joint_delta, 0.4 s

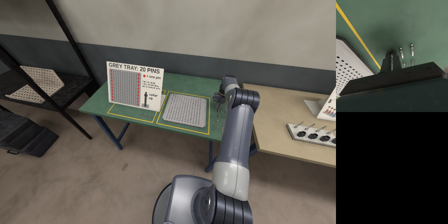R joints 4 71 34 -1 86 -4, 670 -45 14, -18 -1 -98, 1 -100 0, 7. Torso joints 493. Base. Camera 17 172 665, 62 16 -77, 25 -97 0

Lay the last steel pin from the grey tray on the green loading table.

R501496507501493499515 B500500500
